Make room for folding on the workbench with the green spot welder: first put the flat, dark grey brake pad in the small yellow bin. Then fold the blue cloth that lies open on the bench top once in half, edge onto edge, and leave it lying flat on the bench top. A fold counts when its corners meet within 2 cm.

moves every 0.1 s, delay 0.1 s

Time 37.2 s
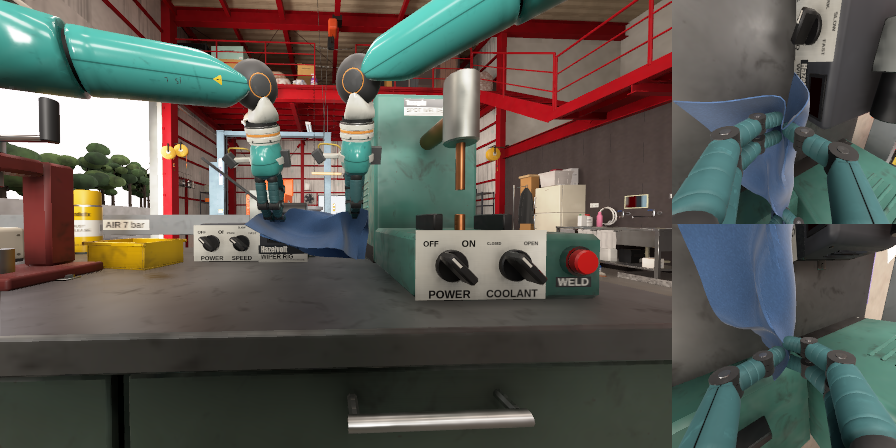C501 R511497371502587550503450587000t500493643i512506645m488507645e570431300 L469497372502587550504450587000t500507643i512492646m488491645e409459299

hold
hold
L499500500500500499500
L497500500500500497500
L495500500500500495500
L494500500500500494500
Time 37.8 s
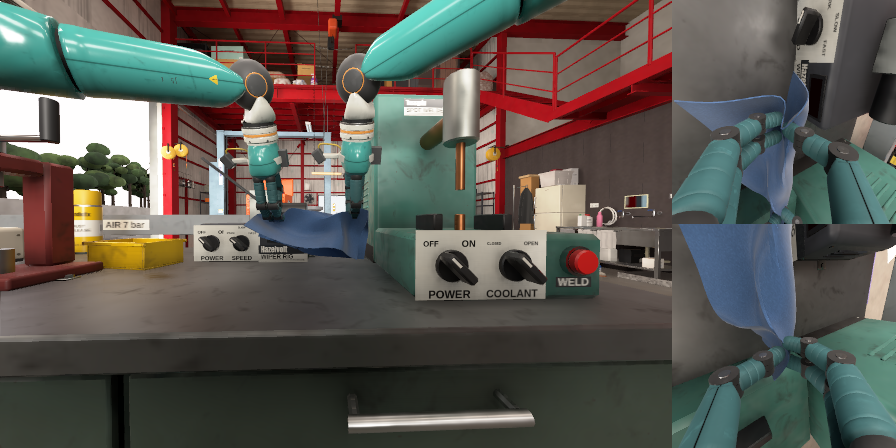C501 R511497371502587550503450587000t500493643i512506645m488507645e570431300 L468497372505586550501450586000t500507643i512492646m488491645e406460298

L494500500499500493500
L494500501499500493500
L493500501500500493500
L492500500500500493500
R500500500 L501500500500500501500
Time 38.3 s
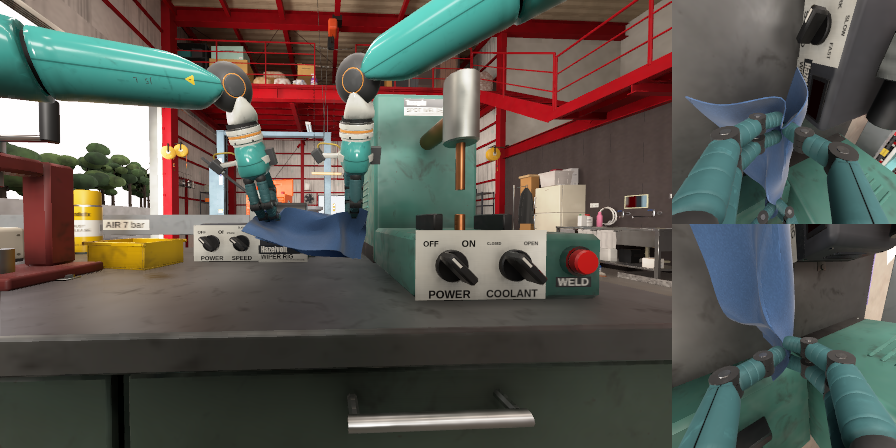C501 R510497371501587550503450587000t500493643i512506645m488507645e570431300 L465497372517585549495451587000t500507643i512492645m488490646e400462295

hold
hold
hold
hold
hold
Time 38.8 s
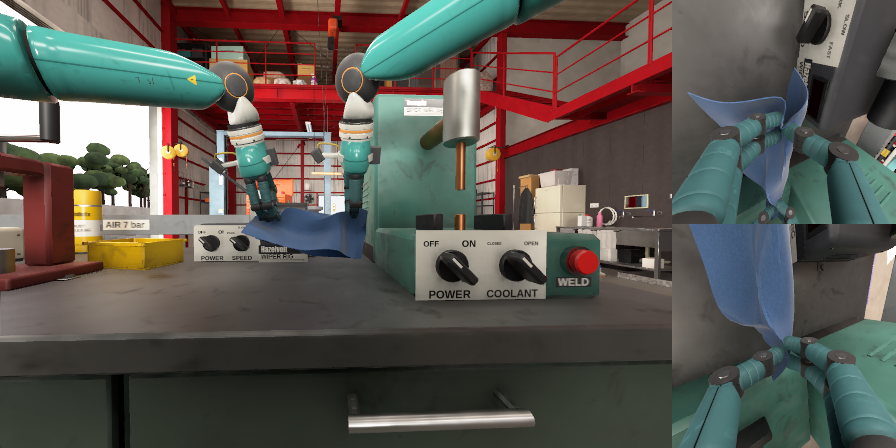C501 R510497371502587550503450587000t500493643i512506645m488507645e570431300 L466497372514586549497451587000t500507643i512492645m488490646e402462296

hold
hold
hold
hold
hold
